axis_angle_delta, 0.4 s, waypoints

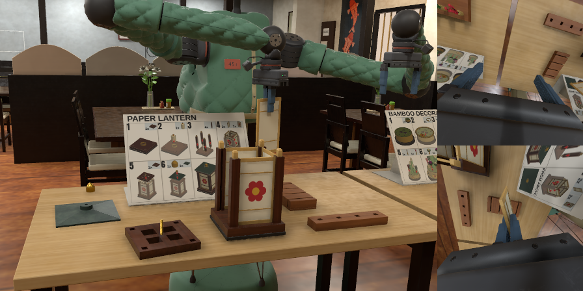R 610 -73 304, 0 1 -100, -92 -40 0, 4. L 688 346 366, 0 0 -100, 0 -100 0, 110. Base. Camera 1858 -632 473, -93 30 -21, 30 95 3

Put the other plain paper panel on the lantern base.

right position: 6.5 -8.7 7.0; rotation: -0.01 -0.01 1.00 26.6; gripper: 0.0
left position: 0.0 0.0 0.0
base: 0.0 0.0 0.0
